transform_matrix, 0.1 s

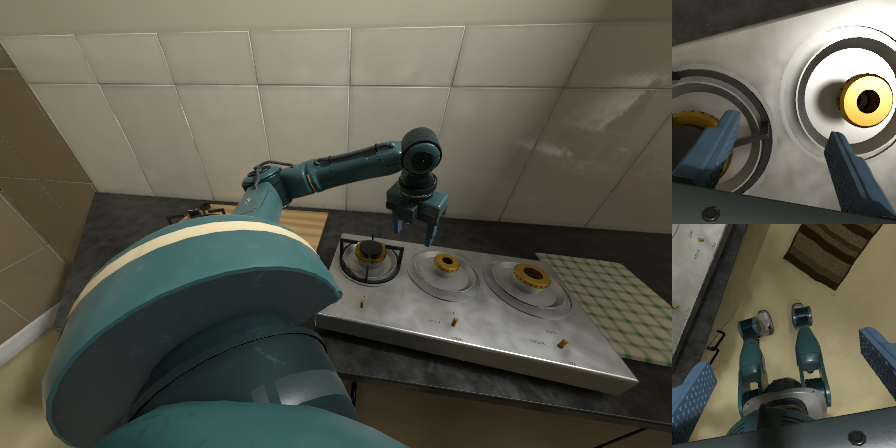R 403 -107 479, 0 0 -100, 0 -100 0, 110. L 437 351 178, 24 6 -97, 32 -95 2, 66. Base. Head 60 34. Camera 73 77 492, 41 72 -56, 87 -50 0
right matrix: 1.000 -0.001 0.000 0.403 -0.001 -1.000 0.001 -0.107 0.000 -0.001 -1.000 0.479; gripper: 0.110
left matrix: 0.916 0.323 0.237 0.437 0.318 -0.946 0.058 0.351 0.243 0.022 -0.970 0.178; gripper: 0.066
base: 0.000 0.000 0.000
head: 1.051 0.599

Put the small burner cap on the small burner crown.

right matrix: 1.000 -0.001 0.000 0.403 -0.001 -1.000 0.000 -0.107 0.000 0.000 -1.000 0.479
left matrix: 0.874 0.444 0.197 0.401 0.441 -0.895 0.066 0.391 0.206 0.030 -0.978 0.180
